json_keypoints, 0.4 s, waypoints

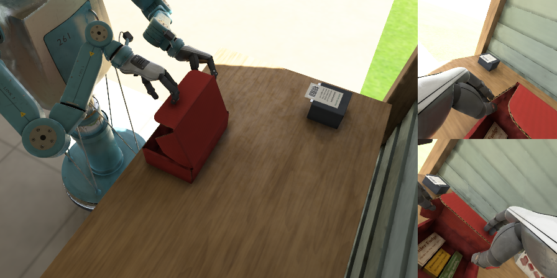R 468 -56 1014, 34 -1 -94, 94 -3 34, 54, tips 15 12 125, 21 81 126, 4 82 125. L 528 101 948, 64 -59 -50, -59 -79 18, 3, tips 15 -36 124, 21 -53 125, 4 -55 126. Base. Camera 854 -567 1689, -26 52 -81, 90 43 0
{"right": {"points": [427.4, -53.9, 1126.5, 433.4, -54.6, 1001.0, 503.4, -56.5, 1026.5], "thumb": [14.9, 12.2, 124.7], "index": [21.0, 81.4, 125.6], "middle": [4.4, 81.9, 125.4]}, "left": {"points": [451.8, 171.0, 1008.2, 521.3, 91.5, 950.0, 534.8, 109.8, 945.8], "thumb": [15.5, -36.1, 124.1], "index": [21.0, -53.5, 124.8], "middle": [4.0, -54.9, 125.8]}, "base": [0.0, 0.0, 0.000]}

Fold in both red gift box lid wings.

{"right": {"points": [424.3, -54.1, 1124.3, 431.5, -54.5, 999.0, 500.3, -56.4, 1024.5], "thumb": [15.0, 12.2, 124.7], "index": [21.0, 81.2, 125.6], "middle": [4.7, 80.8, 125.5]}, "left": {"points": [449.8, 167.5, 1005.9, 522.0, 90.3, 948.2, 533.4, 106.3, 944.6], "thumb": [16.4, -51.5, 119.0], "index": [20.4, -45.6, 121.9], "middle": [4.4, -47.4, 122.2]}, "base": [0.1, -0.3, 0.000]}
